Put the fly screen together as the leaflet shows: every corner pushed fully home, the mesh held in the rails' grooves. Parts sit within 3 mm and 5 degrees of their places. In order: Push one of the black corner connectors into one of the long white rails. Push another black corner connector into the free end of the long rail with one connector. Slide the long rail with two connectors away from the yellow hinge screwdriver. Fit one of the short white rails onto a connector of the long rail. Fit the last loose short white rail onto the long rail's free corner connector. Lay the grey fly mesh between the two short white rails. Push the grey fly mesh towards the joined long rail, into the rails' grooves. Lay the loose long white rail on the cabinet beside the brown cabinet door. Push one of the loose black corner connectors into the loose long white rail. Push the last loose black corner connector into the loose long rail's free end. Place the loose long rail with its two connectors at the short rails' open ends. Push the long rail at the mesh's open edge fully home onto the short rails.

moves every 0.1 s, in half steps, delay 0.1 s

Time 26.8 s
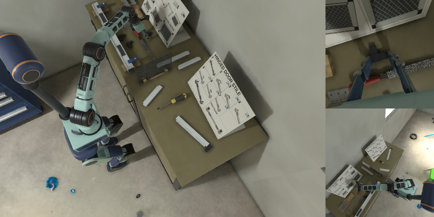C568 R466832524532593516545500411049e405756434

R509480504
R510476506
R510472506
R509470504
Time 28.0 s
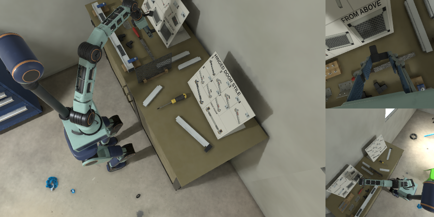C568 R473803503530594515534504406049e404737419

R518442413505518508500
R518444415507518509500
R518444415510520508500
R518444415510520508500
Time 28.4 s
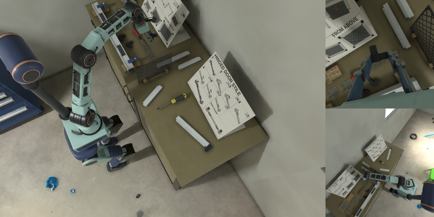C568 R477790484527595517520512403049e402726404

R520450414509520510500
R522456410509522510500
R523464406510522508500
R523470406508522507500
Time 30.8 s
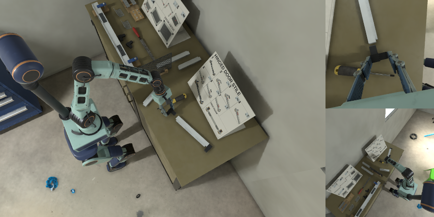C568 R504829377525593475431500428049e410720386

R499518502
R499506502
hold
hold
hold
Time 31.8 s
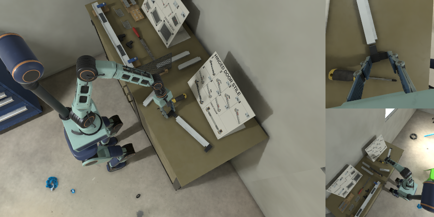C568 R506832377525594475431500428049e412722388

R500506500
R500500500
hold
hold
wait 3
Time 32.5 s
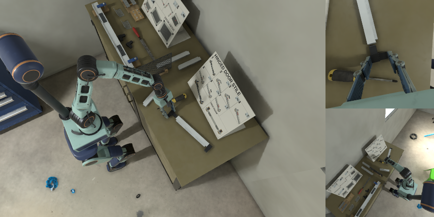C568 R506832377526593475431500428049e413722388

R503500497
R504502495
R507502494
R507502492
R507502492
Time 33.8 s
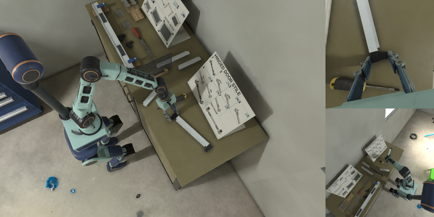C568 R511832372526594475431500428049e417723387

R506502496
hold
hold
hold
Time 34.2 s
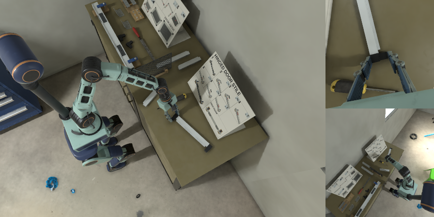C568 R512832371526593475431500428049e417724387

R500502500500500500517
hold
hold
hold
hold
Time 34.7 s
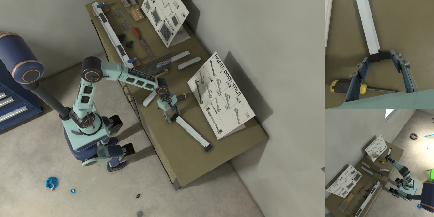C568 R512833371526593475431500428067e417724387

hold
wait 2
R500482500
R503464497500500500488
R522458483
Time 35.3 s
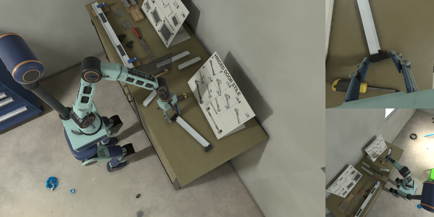C568 R512829371526593475431500428066e416723386

R543460467
R556472455
R559486452
R560496450
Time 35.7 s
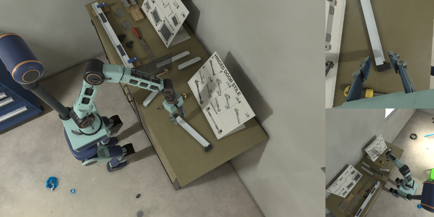C568 R523822362525594476431500428055e423725384

R556500453
R543502467
R528502478
R512500490
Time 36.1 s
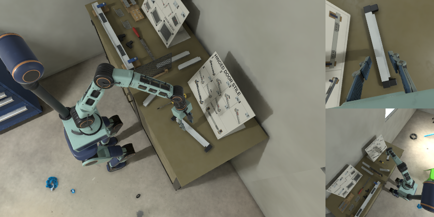C568 R532823355525594476430500428055e432730382

hold
hold
R517520483
R532540467498500499500
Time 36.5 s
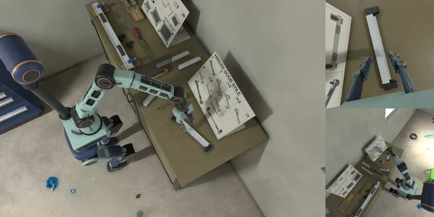C568 R534824353526593475431500428055e434731382

R528544472
R514530486
R504518495
R503512497
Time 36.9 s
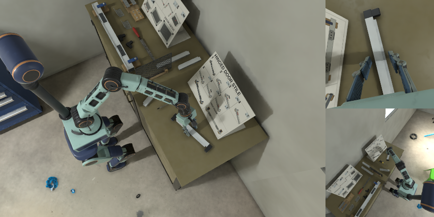C568 R538832349525593475430500428055e439735381

hold
hold
R500500500501500498460
R500500500500500500460
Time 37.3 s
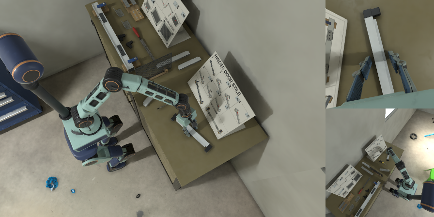C568 R539832349526593475431500428054e440735381

R499500502500500500460
R500500500500500500460
R500500500500500500465
hold
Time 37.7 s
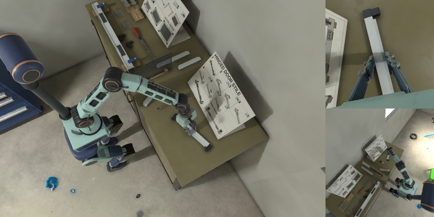C568 R539832349526593475431500428032e440735381

hold
hold
R512500490500508500500
R528498478500520500500
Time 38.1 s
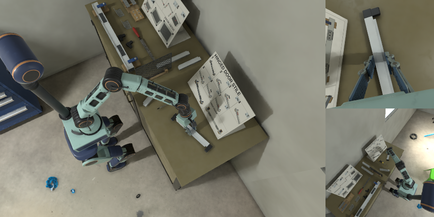C568 R539832348525593474429500430032e441736381

R541498466500532500500
R547498462500538500500
R539498470501530498500
R527500480499518497517
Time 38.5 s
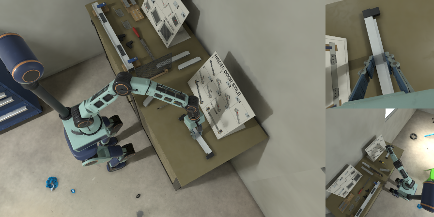C568 R548832341518594469414500449032e452747380

R511500489
R503500497500502500500
R500500500
hold
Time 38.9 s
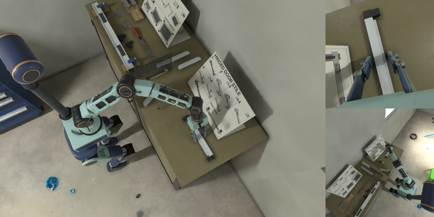C568 R550832340517593468412500453049e454750379

hold
hold
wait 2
R499480502
R496458505501502498506
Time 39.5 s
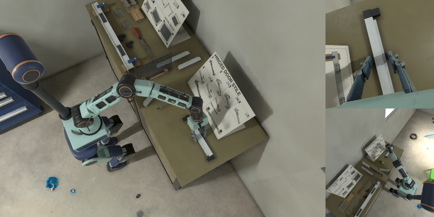C568 R550832340517593468412500452049e453749379

R479444522504508495500
R461442541509512493500
R444458556512516492500
R438476562514518490500
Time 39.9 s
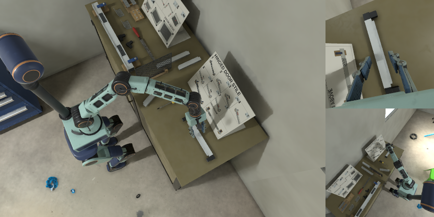C568 R544820346519594471409506458055e443739382

R434488571519520490500
R435494569521522489500
R435498569525522490500
R434498571527524491500
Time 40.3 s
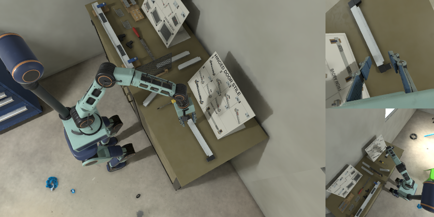C568 R530818361524595482405519475055e426727384

R435496569527526491500
R437498570528526494500
R441498576529526498500
R450498579528528500500
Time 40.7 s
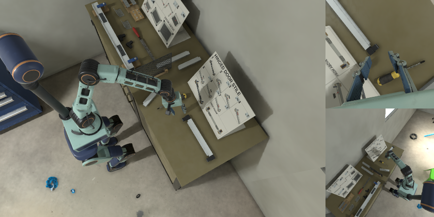C568 R515817377529596497404529498055e411719381

R465500585523528500500
R476500591523530502500
R490500595520530503500
R503500593518530505500
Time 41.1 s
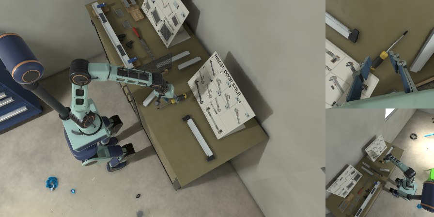C568 R508817396529595507407527525055e407718383

R516502594516530504500
R524502595514530503500
R529502592513530501500e519530563
R533502588511530500500
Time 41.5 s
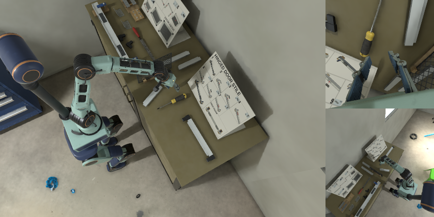C568 R512817417529595511415520549055e411724394

R538502590511530500500
R544502587513528499500
R550502581514526497500
R557502575514526497500
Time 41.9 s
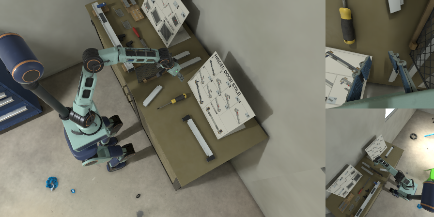C568 R521818436531594512428515568055e417734407

R565504570514524497500
R570506563516522498500
R572506564515520499500
R569508565515518499500
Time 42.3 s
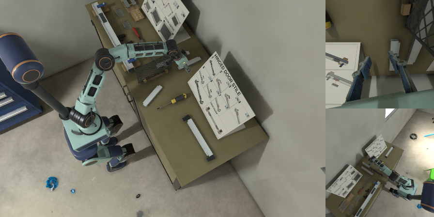C568 R535819451535593515443508581055e430748414

R548514572513516499500
R523516573513514499500
R501512558510508497500
R492508533
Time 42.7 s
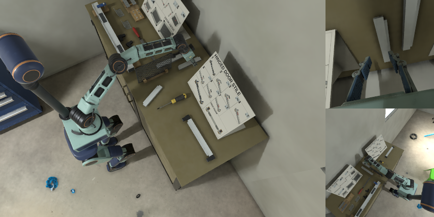C568 R544822467536591519453500588055e438760418

R491500514
hold
hold
hold
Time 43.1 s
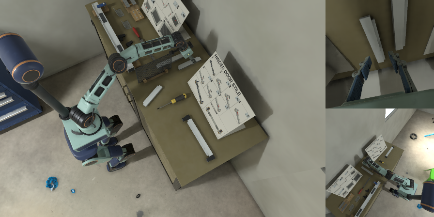C568 R542823469537591520453500588055e437759419

R508524501
R516544502
R519544505
R514532508503500499500
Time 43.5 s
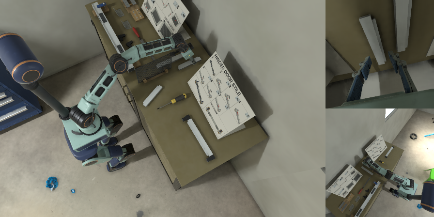C568 R544829470537591519453500588055e439764419

R509520505
R504512501
hold
R500500500
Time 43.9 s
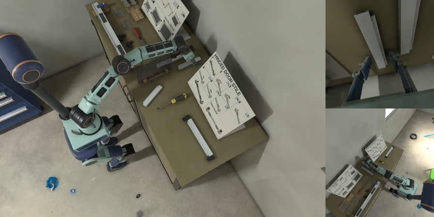C568 R546833471537591520453499588055e440765419

hold
R500500500500500500460
R500500500500500500460
R500500500500500500460
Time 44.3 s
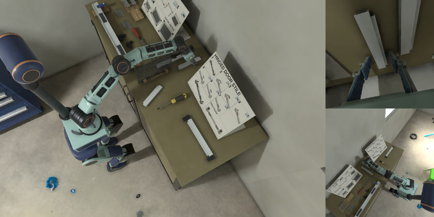C568 R546832471537590521453499588045e440765419

R500500500500500500460
R500500500500500500467
hold
hold
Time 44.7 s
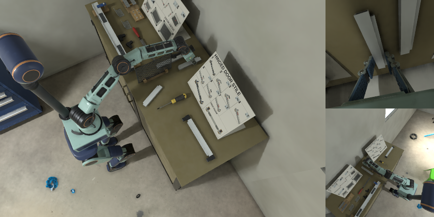C568 R546832471537590521453499588032e440765419

hold
R501478496
R501458485
R500452455e487466489
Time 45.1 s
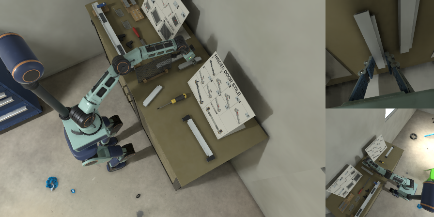C568 R546828469538590521453499588032e440763418

R497462424
R474472417
R445480421
R422486429
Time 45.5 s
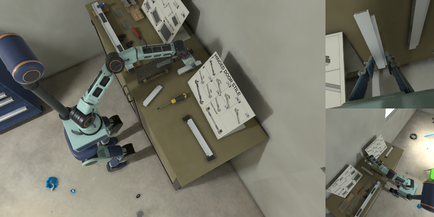C568 R540822453538590522453499588032e430747414

R419490437
R418492439
R414490439
R418488439
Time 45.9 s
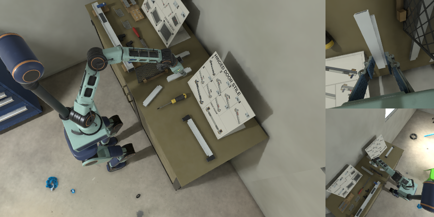C568 R522819439538590521453499588032e413731406

R422490434
R433490423
R447492413
R475494409
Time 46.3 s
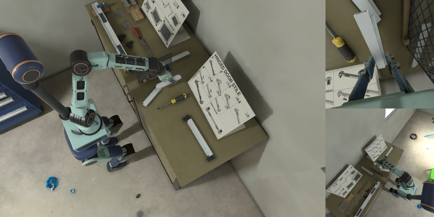C568 R507817423538590521452499588032e401720391

R499494401
R520494398
R529498402
R533498401
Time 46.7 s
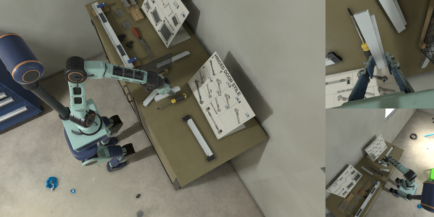C568 R510816401537590521452499588032e403718382

R533500403
R533500403
R534502400
R534502400
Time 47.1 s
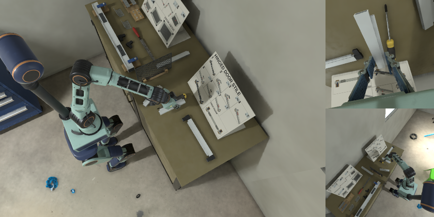C568 R517817379537591521452499588032e411719379

R532502405
R531502403498500499500
R532502401
R533502403
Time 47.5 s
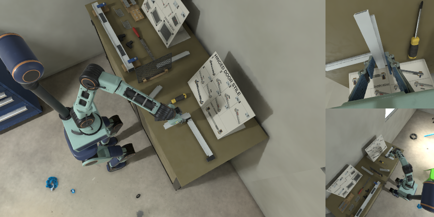C568 R524817358537591521452499588032e422723376

R533502401
R531502403
R531502403499500497500e557532468
R533502403
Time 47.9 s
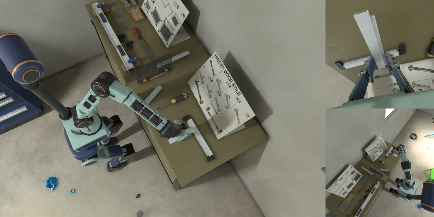C568 R531818336537591521452499588032e435729369

R533502403
R532502401
R532506401
R533510403
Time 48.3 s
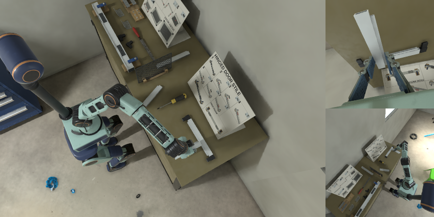C568 R538818315537591521452499588032e447739357

R531518407
R526536422
R518554441
R510550468
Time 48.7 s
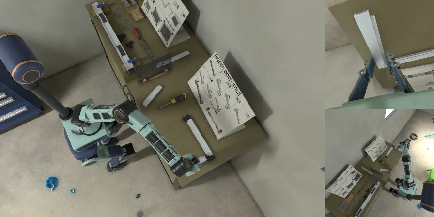C568 R543826297537590521452499588032e455750343

R504536491
R500518500
hold
R500500500
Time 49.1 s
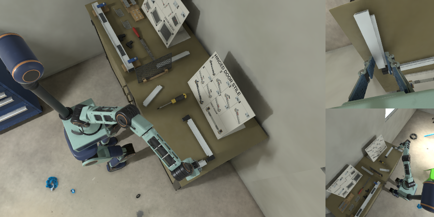C568 R544831296538590521452500588032e456752342

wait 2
R500500504499498502500
R501500509499496504500
R501504509
R501506503
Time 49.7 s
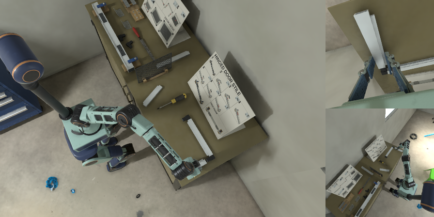C568 R544832297536591521451500587032e456753343

R500506500
R500506500
R500508500
R500500500
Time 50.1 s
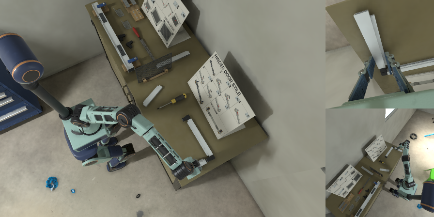C568 R544832297537591521451500587032e456753342

hold
hold
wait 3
R502500501
R505500504
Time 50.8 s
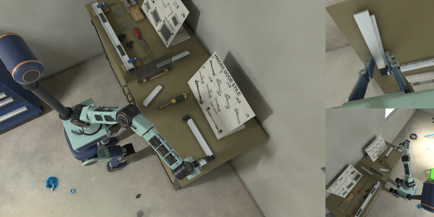C568 R544832297536591521451499587032e457753342

R507500505
R509502505
R509502504
R509500504
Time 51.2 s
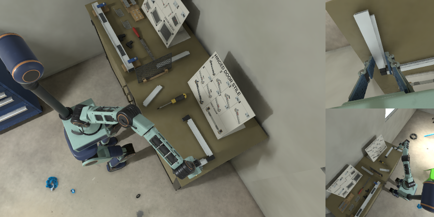C568 R546832298536591521451499587032e457754342

R510500506
R514500509
R515502510
R514502508
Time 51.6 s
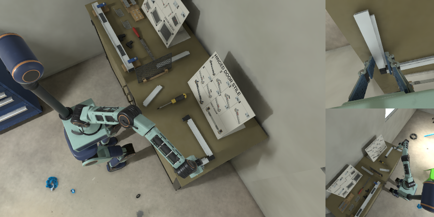C568 R549832300536591521451499587032e458756342

R510502506
R510500506
R509500505
hold
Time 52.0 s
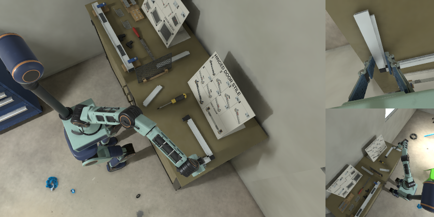C568 R551832301536591521451499587032e459757342

R502502501
hold
hold
R500500500499500502517
hold
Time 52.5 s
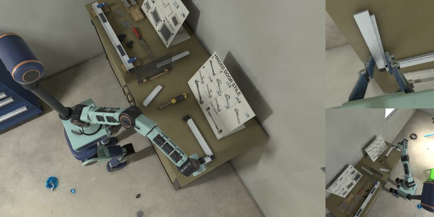C568 R551832301536591521451499587032e459757342

hold
R500500500
hold
hold
R499478502
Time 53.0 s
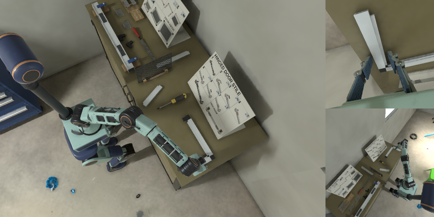C568 R551832301535591521451499587049e459757342

R496454505498500499506
R480438524497498501500
R460440549495496502500
R446456567490494503500
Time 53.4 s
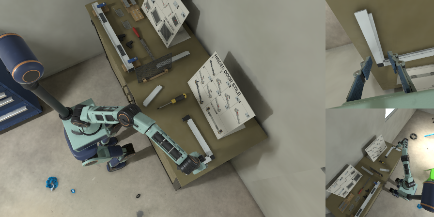C568 R548823305535592520450500587055e454748348

R437478576486494503500
R432492581481494504500
R433498579480494503500e430442587
R432500581479494505500
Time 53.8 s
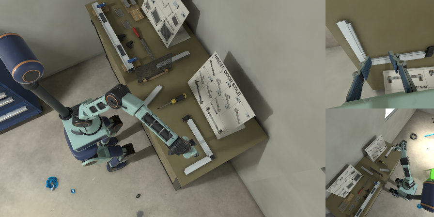C568 R535818322534594510446510584055e440733367

R432500581479492505500
R434500578481492505500
R436502578485492505500
R434502584492490505500
